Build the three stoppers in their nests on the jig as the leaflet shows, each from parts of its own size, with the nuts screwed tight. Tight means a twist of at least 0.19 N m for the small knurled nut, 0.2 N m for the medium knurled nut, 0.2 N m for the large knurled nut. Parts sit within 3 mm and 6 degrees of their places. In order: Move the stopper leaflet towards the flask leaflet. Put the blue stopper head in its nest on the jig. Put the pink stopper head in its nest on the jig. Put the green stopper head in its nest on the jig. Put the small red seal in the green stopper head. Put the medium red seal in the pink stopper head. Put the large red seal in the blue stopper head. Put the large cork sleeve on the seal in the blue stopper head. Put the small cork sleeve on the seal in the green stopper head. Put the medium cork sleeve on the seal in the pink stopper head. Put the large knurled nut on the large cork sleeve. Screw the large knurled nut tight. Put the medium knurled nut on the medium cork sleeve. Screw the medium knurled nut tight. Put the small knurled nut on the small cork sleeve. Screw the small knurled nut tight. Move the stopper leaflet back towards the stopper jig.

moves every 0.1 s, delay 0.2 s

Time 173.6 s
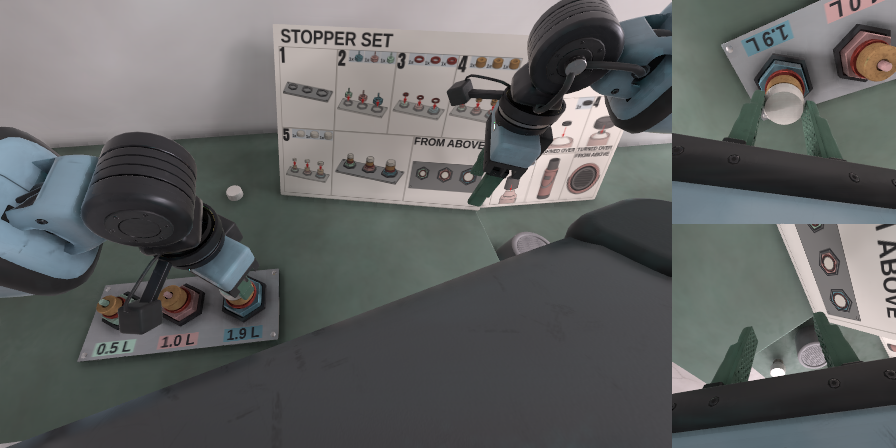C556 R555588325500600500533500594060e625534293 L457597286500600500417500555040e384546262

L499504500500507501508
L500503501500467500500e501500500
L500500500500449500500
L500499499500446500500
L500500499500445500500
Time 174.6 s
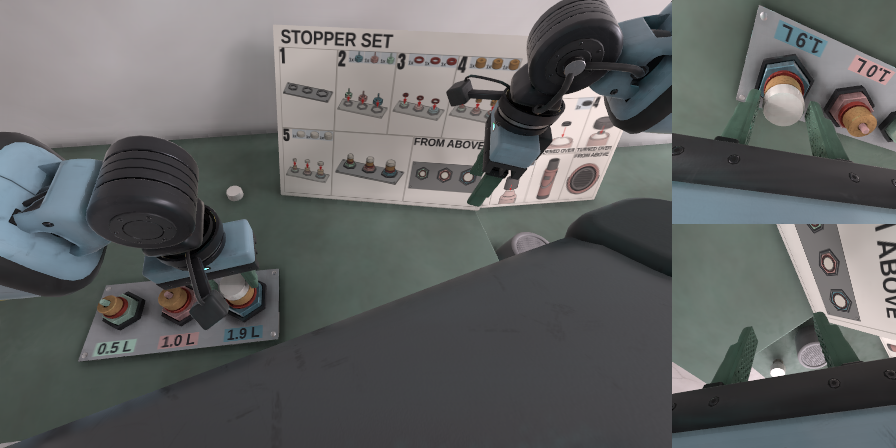C557 R555588326500600500533500594060e625534293 L457599286500600500406500466048e384548262

L500500500500445500500e500502500
L500501500500445500500
L500500500500445500500
L500500500500445500500
L500500500499446500500e501500501
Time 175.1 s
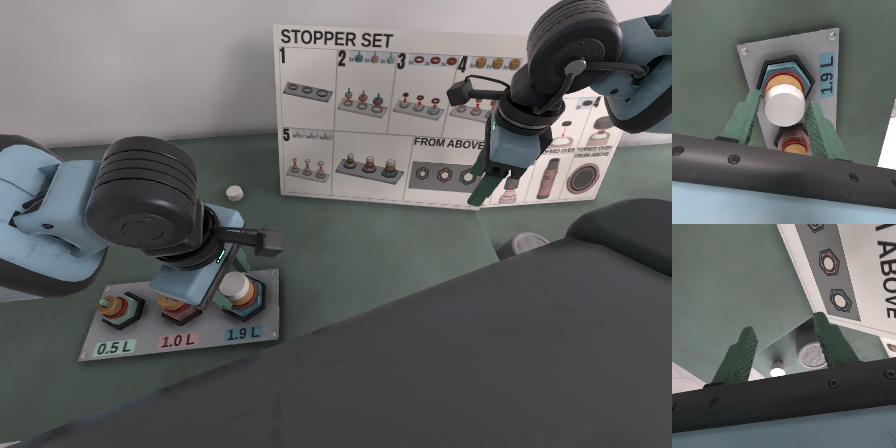C557 R555588326500600500533500594060e625534293 L457598286500600500482500402048e384550262

L500500500499446500500
L500499500500445500500
L501499500500445500500
L500500500500445500500
L500500500500445500500e499501499
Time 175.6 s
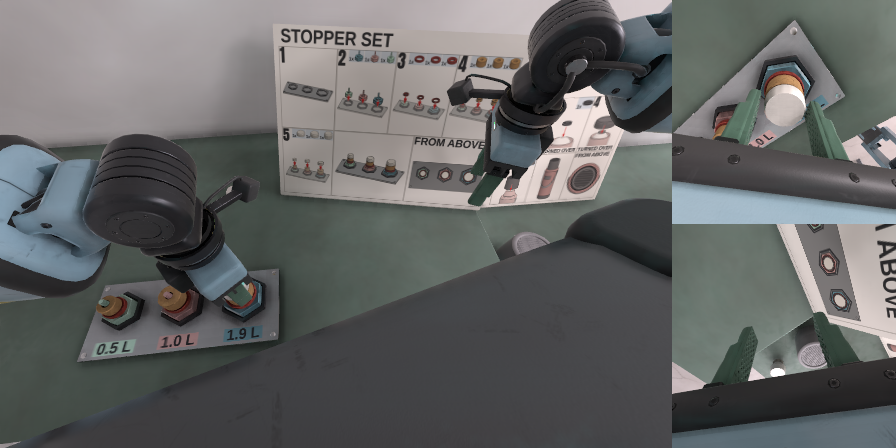C557 R555588325500600500533500594060e625534293 L457598286500600500576500435048e384551262

L500500500500445500500
L500499500500445500500
L500500499500445500500
L500500500500445500500
L500500500500446500500e501502500
